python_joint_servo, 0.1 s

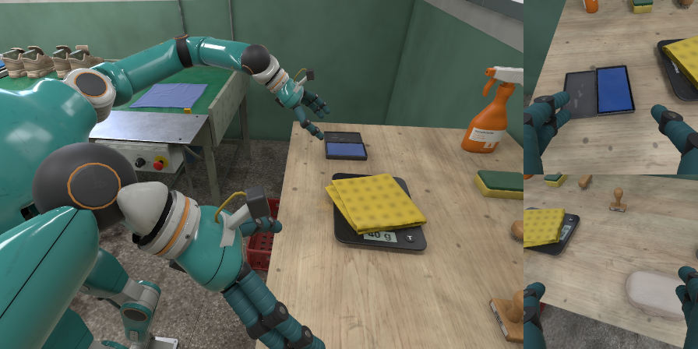R joints 90 65 -36 117 -117 86 -42, 589 -149 152, 67 21 -71, 31 -95 1, 126, tips 0 -84 140, 12 82 142, -12 82 142. L joints 73 91 -40 109 -116 59 -50, 630 372 90, 73 1 -69, -8 -99 -9, 94, tips 0 56 146, 12 -55 147, -12 -55 147. Torso joints 405. Camera 601 -351 464, -15 78 -61, 99 16 -3
right.servo_j([1.565, 1.134, -0.624, 2.046, -2.050, 1.495, -0.729])
right.gripper.move(0.126)
right.move_thumb(0.000, -0.084, 0.140)
right.move_index(0.012, 0.082, 0.142)
right.move_middle(-0.012, 0.082, 0.142)
left.servo_j([1.272, 1.581, -0.698, 1.898, -2.031, 1.033, -0.874])
left.gripper.move(0.094)
left.move_thumb(0.000, 0.056, 0.146)
left.move_index(0.012, -0.055, 0.147)
left.move_middle(-0.012, -0.055, 0.147)
torso.move(0.405)

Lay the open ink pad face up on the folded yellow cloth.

right.move_thumb(0.000, -0.085, 0.140)
right.move_middle(-0.012, 0.083, 0.141)
left.servo_j([1.322, 1.482, -0.729, 1.827, -2.090, 1.112, -0.863])
left.move_thumb(0.000, 0.056, 0.145)
